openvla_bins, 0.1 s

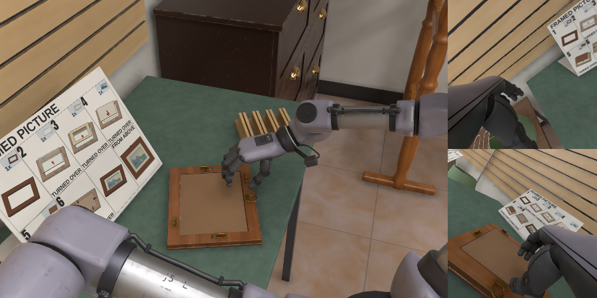R 40 79 1111, -36 76 54, -92 -21 -32, 41, tips 15 19 124, 23 74 125, 5 75 125, -13 74 121, -34 75 109. L -262 253 565, 1 78 62, 94 20 -26, 96, tips 15 12 123, 26 -105 124, 5 -106 125, -16 -106 122, -40 -102 103. Camera 1667, -1 -78 -62

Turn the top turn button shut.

131 123 133 129 128 126 109 128 128 128 128 128 128 128 128 128 128 128 128 128 128 128 128 128 128 128 128 128 255 128 128 128 128 128 128 128 128 128 128 128 128 128 128 128
